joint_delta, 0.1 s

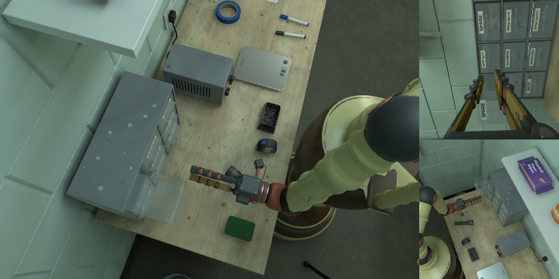R joints -53 9 58 106 -127 85 84, 521 288 251, 100 0 0, 0 0 -100, 26. Torso joints 355. Camera 444 487 1114, 8 -33 -94, -95 -30 2

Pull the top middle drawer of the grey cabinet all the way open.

R569509497484436490499500
